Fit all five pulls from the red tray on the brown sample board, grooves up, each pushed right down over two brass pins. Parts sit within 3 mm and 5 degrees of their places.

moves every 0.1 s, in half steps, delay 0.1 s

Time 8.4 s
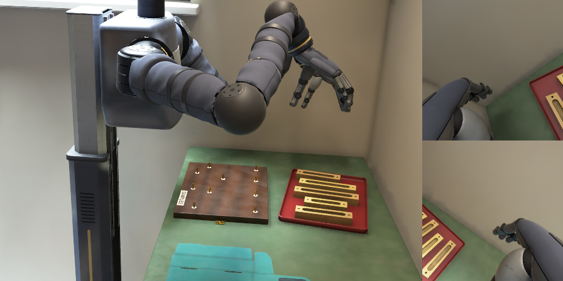C521 R564588553500600500600500491096t515488623i521606624m504606625r487607622l472604602e513573486 L589619651500600500400500509096t515512623i521394624m504394625r487393622l472396602e524635673

hold
R500496500 L500496500
R500484500e500484500 L500484500e500484500
R500470500e500468500 L500470500e498470500
R498456500e500458500 L498456500e500458500
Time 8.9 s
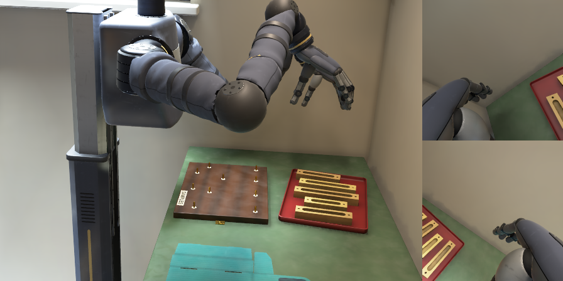C521 R564587553500600500600500491096t515488623i521606624m504606625r487607622l472604602e513572486 L589617651500600500400500509096t515512623i521394624m504394625r487393622l472396602e525634673

R498448500e502454502 L498448500e506452500
R500446500e502452502 L500446500e506452500
R500454500e500454500 L500456500e502456500
R500460502e500458500 L500460500e500460500
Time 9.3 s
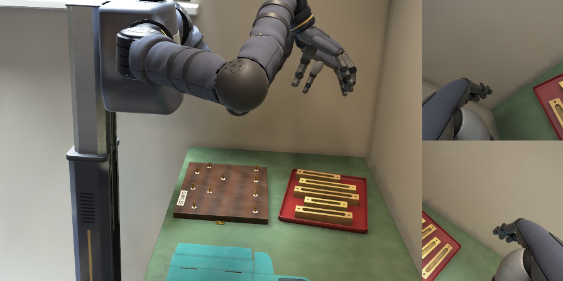C521 R564575553500600500600500491096t515488623i521606624m504606625r487607622l472604602e513562486 L589606651500600500400500509096t515512623i521394624m504394625r487393622l472396602e526624673

R500460502e500460500 L500460500e500460500
R500458500e500460500 L500458500e500458500
R500458500e500460500 L500458500e500458500
R500460500e500460500 L500458500e500458500
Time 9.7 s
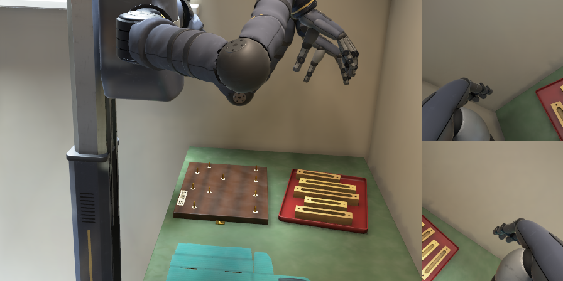C521 R564567553500600500600500491096t515488623i521606624m504606625r487607622l472604602e513553486 L589597651500600500400500509096t515512623i521394624m504394625r487393622l472396602e526615673

R500460500e500460500 L500460500e498460500
R498464500e498462498 L500466500e494462500
R498478500e496470496 L498478500e490472500
R500492500
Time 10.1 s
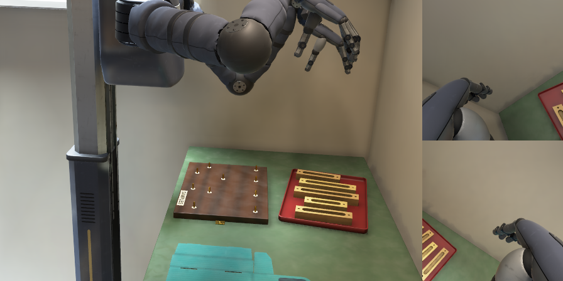C521 R564559553500600500600500491096t515488623i521606624m504606625r487607622l472604602e513545486 L589589651500600500400500509096t515512623i521394624m504394625r487393622l472396602e525607673

hold
hold
L502498500
hold
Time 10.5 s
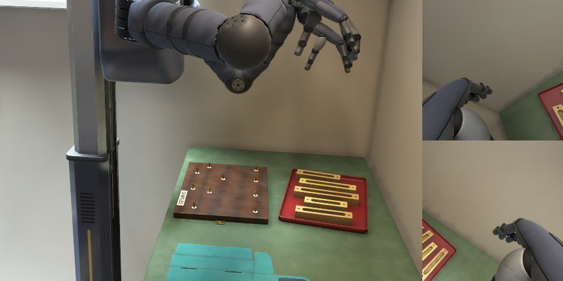C521 R564559553500600500600500491096t515488623i521606624m504606625r487607622l472604602e513543486 L589589651500600500400500509096t515512623i521394624m504394625r487393622l472396602e524605673

hold
Ri501500500r500495501
Rm501500500r500472499l501485506
Ri502500500m502500500r501440477l505454502
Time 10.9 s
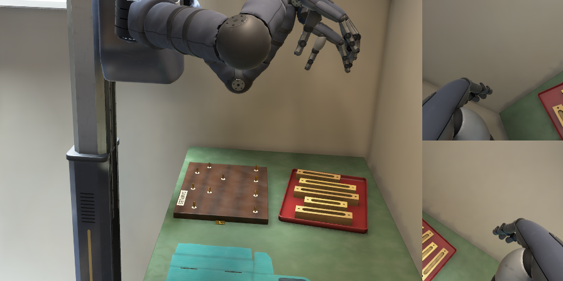C521 R564558553500600500600500491096t515488623i522605624m504606625r487604622l472604602e513543486 L589589651500600500400500509096t515512623i521394624m504394625r487393622l472396602e524605673

Rr502441452l507436478
Rr504465447l506452454
Rr502491467
Rl501499477
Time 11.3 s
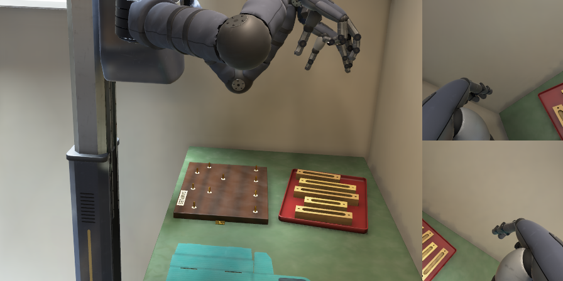C521 R564558553500600500600500491096t515488623i523606624m506606625r490540579l478540584e513543486 L589589651500600500400500509096t515512623i521394624m504394625r487393622l472396602e524605673

Rr500500497l500501493
R500510502500502500500t500506501i501490501m500493500l500501496
R504536506500508500500t500512501i501485501m500488500
R510566510500518500500t500512501i500486501m500488500r500500499
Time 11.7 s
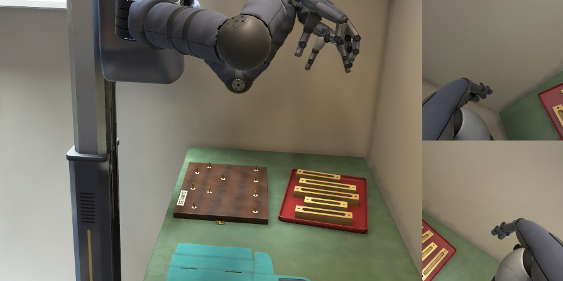C521 R564560553500600500599500490095t515491624i524600625m506603625r490540567l478539560e513543486 L589589651500600500400500509096t515512623i521394624m504394625r487393622l472396602e524605673

R515586513500536500500t500513500i500489500m500488500e519518515
R515596517500550500500t500512500i500488500m500488500e529496525
R517598517500556500500t500513500i500489500m500488500e538486534
R517598517500558500500t500513500i500489500m501488500e544488544
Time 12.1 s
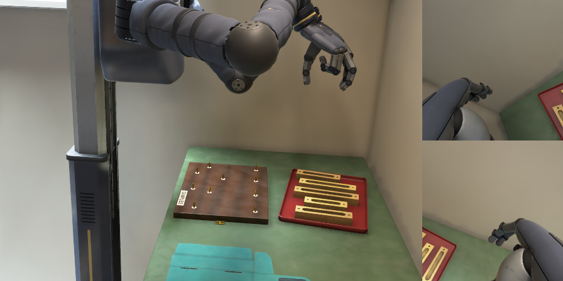C521 R566576556500600501594500467067t515505624i524585626m506589625r490540566l478539559e517546489 L589589651500600500400500509096t515512623i521394624m504394625r487393622l472396602e524605673

R517598517498560500500t500510500i500495500m501490500e550490554
R519598519498560498500t500503500i500496500m500495500e555490568
R521596521500560498500t500502500m500497500e553494574
R523594523500558500500i500497500e552494580
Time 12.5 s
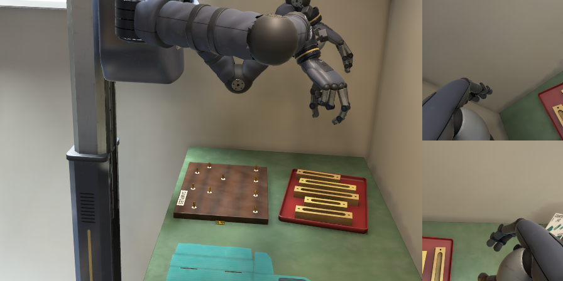C521 R571600560500600500568500427043t515517624i524575626m506576625r490540566l478539559e527544501 L589589651500600500400500509096t515512623i521394624m504394625r487393622l472396602e524605673

R523594521500558500500t500507499i500495499m500495499r500501498l501500499e546500582
R519596517500560500500t500501500i500499500m500499500r500501500l501500500e540506582
R513598513500560500500i500501500e529530573
R508600508500558498500t500498500i500503500r500500501
